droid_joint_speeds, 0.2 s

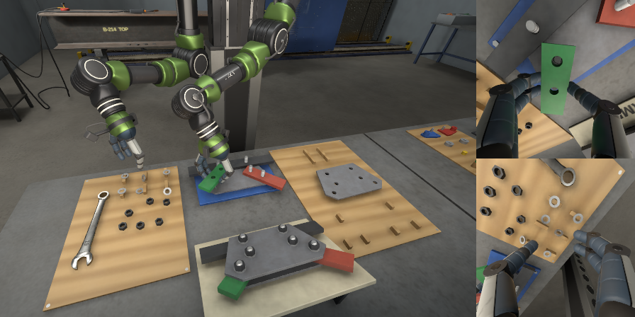R joints 51 -6 108 40 -97 101, 354 -451 107, 0 0 -100, -82 -58 0, 55, tips 0 -37 146, 12 35 146, -12 35 146. L joints -58 36 43 -39 -89 -73, 440 -223 60, 1 0 -100, 71 70 0, 33, tips 0 24 144, 12 -26 147, -12 -26 146. Torso joints 783. Base. Camera 927 -317 537, -73 25 -63, 29 96 4

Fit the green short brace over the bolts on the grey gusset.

[0.00, 0.00, 0.00, 0.00, 0.00, 0.00, 0.56, 0.000, 0.000, 0.000, 0.000, 0.000, 0.000, 0.000, 0.000, 0.000, 0.00, 0.02, -0.10, 0.00, 0.06, 0.05, 0.86, 0.000, 0.000, 0.000, 0.000, 0.000, 0.000, 0.000, 0.000, 0.000, 0.000, 0.000, 0.000, 0.00]
